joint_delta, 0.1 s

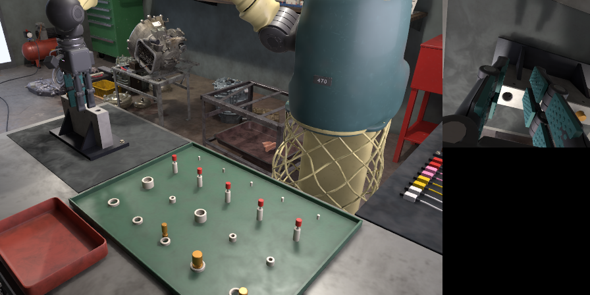R joints 148 36 7 93 -42 -60 19, 754 -490 163, 0 -1 -100, -17 -99 1, 30. Torso joints 582. Camera 1322 344 522, -74 -48 -48, -55 84 0

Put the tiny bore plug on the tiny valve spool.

R476466528499520511527500
